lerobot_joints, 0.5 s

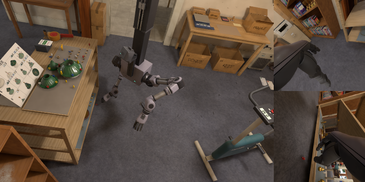R joints -40 5 78 -129 -29 101, 204 -302 114, 28 -62 -73, 96 22 18, 10, tips 15 29 125, 22 64 126, 5 44 74, -11 40 66, -27 37 59. L joints -5 128 127 86 -36 55, 488 386 685, 0 0 -100, -100 0 0, 96, tips 15 12 123, 26 -105 124, 5 -106 125, -16 -106 122, -40 -102 103. Torso joints 22. Base. Camera 1252 669 2083, -58 -28 -76, -57 81 14
{"right_j1.pos": -39.7, "right_j2.pos": 4.7, "right_j3.pos": 78.3, "right_j4.pos": -128.7, "right_j5.pos": -28.5, "right_j6.pos": 101.1, "right_grip.pos": 10, "right_thumb_x.pos": 15.1, "right_thumb_y.pos": 28.8, "right_thumb_z.pos": 124.6, "right_index_x.pos": 21.9, "right_index_y.pos": 63.7, "right_index_z.pos": 125.5, "right_middle_x.pos": 5.0, "right_middle_y.pos": 43.6, "right_middle_z.pos": 74.4, "right_ring_x.pos": -11.3, "right_ring_y.pos": 40.0, "right_ring_z.pos": 65.7, "right_little_x.pos": -27.0, "right_little_y.pos": 37.3, "right_little_z.pos": 59.4, "left_j1.pos": -5.1, "left_j2.pos": 128.2, "left_j3.pos": 127.4, "left_j4.pos": 85.8, "left_j5.pos": -35.7, "left_j6.pos": 54.7, "left_grip.pos": 100, "left_thumb_x.pos": 15.0, "left_thumb_y.pos": 12.0, "left_thumb_z.pos": 123.1, "left_index_x.pos": 25.9, "left_index_y.pos": -105.4, "left_index_z.pos": 124.4, "left_middle_x.pos": 5.0, "left_middle_y.pos": -106.2, "left_middle_z.pos": 125.3, "left_ring_x.pos": -16.1, "left_ring_y.pos": -106.3, "left_ring_z.pos": 121.7, "left_little_x.pos": -39.7, "left_little_y.pos": -102.0, "left_little_z.pos": 103.2, "t1.pos": 21.7, "forward.pos": 0.0, "left.pos": 0.0, "turn_left.pos": 0.0}

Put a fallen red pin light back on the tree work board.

{"right_j1.pos": -39.8, "right_j2.pos": 4.7, "right_j3.pos": 78.5, "right_j4.pos": -128.6, "right_j5.pos": -28.5, "right_j6.pos": 100.9, "right_grip.pos": 11, "right_thumb_x.pos": 15.1, "right_thumb_y.pos": 28.5, "right_thumb_z.pos": 124.7, "right_index_x.pos": 21.7, "right_index_y.pos": 63.8, "right_index_z.pos": 125.6, "right_middle_x.pos": 5.0, "right_middle_y.pos": 43.6, "right_middle_z.pos": 74.5, "right_ring_x.pos": -11.3, "right_ring_y.pos": 40.0, "right_ring_z.pos": 65.8, "right_little_x.pos": -27.1, "right_little_y.pos": 37.3, "right_little_z.pos": 58.8, "left_j1.pos": -5.0, "left_j2.pos": 128.3, "left_j3.pos": 127.4, "left_j4.pos": 86.0, "left_j5.pos": -35.7, "left_j6.pos": 54.6, "left_grip.pos": 100, "left_thumb_x.pos": 15.0, "left_thumb_y.pos": 12.0, "left_thumb_z.pos": 123.1, "left_index_x.pos": 25.9, "left_index_y.pos": -105.4, "left_index_z.pos": 124.4, "left_middle_x.pos": 5.0, "left_middle_y.pos": -106.2, "left_middle_z.pos": 125.3, "left_ring_x.pos": -16.1, "left_ring_y.pos": -106.3, "left_ring_z.pos": 121.7, "left_little_x.pos": -39.7, "left_little_y.pos": -102.0, "left_little_z.pos": 103.2, "t1.pos": 13.2, "forward.pos": 0.0, "left.pos": 0.0, "turn_left.pos": 0.0}
